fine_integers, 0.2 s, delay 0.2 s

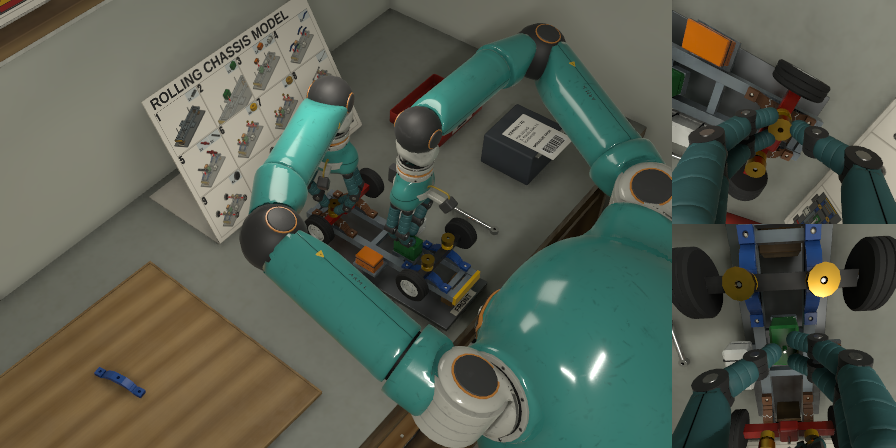R 390 -53 110, 0 1 -100, -8 100 1, 4, tips 0 -11 145, 12 10 147, -12 10 147. L 530 -9 120, 0 0 -100, 87 49 0, 11, tips 0 14 144, 12 -13 146, -12 -15 146. Base. Camera -257 808 1315, 46 -49 -74, -73 -68 -1
39029,-5261,11043,-1278,31339,99,434,0,-1103,14523,1151,1036,14667,-1152,1046,14663,53025,-935,11971,-15777,-27135,-15,1073,0,1385,14418,1152,-1310,14575,-1151,-1486,14581,0,0,0

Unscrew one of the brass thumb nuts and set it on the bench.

39031,-5368,9843,-1281,31385,42,1756,0,-1838,14841,1151,2039,15004,-1151,1324,14837,52895,-833,11891,-2230,-31312,8,0,0,-1438,12770,1151,769,13582,-1151,911,13481,-9,5,3
